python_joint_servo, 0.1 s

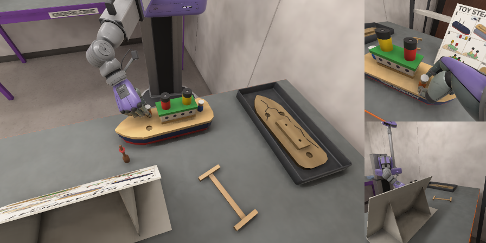R joints 25 76 97 44 -61 -41, 658 -119 78, -6 42 -91, 99 14 0, 1, tips 15 31 121, 16 61 122, 7 33 70, -8 28 65, -17 31 56. Torso joints 709. Base. Camera 1102 -80 574, -61 11 -79, 17 99 1
arm.servo_j([0.428, 1.332, 0.097, 0.775, -1.060, -0.716])
arm.gripper.move(0.001)
arm.move_thumb(0.015, 0.031, 0.121)
arm.move_index(0.016, 0.061, 0.122)
arm.move_middle(0.007, 0.033, 0.070)
arm.move_ring(-0.008, 0.028, 0.065)
arm.move_little(-0.017, 0.031, 0.056)
torso.move(0.709)
base.move(0.000, 0.000, 0.000)

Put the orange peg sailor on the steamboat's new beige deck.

arm.servo_j([0.427, 1.330, 0.098, 0.775, -1.057, -0.718])
arm.move_thumb(0.015, 0.030, 0.121)
arm.move_middle(0.007, 0.032, 0.070)
arm.move_little(-0.017, 0.031, 0.057)
